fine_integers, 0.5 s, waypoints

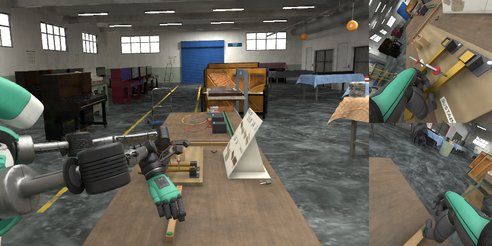R 547 -207 925, 20 -3 -98, 0 -100 3, 15, tips 17 26 106, 17 69 108, 6 43 74, -10 40 66, -22 39 60. L 722 300 887, -12 7 -99, -50 -87 0, 5, tips 17 -33 107, 18 -61 108, 6 -45 62, -10 -43 56, -22 -42 51. Base. Camera 173 -1029 1376, 43 88 -18, 89 -45 -2
54656,-20655,92526,31000,-34,3127,1527,1674,2566,10610,1708,6870,10827,647,4314,7374,-976,4025,6592,-2155,3908,5959,72201,30025,88716,-29897,8026,2129,545,1724,-3277,10694,1813,-6109,10842,626,-4535,6234,-1030,-4266,5627,-2196,-4189,5123,0,0,0

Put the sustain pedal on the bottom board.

54584,-20693,92542,31004,-33,3137,1560,1671,2559,10610,1716,6917,10831,649,4316,7385,-977,4026,6562,-2136,3918,5961,72225,29980,88507,-29815,8002,2414,0,1894,-5100,9611,2178,-4331,9658,629,-4497,6256,-1062,-4215,5573,-2130,-4108,5108,-6,-27,1
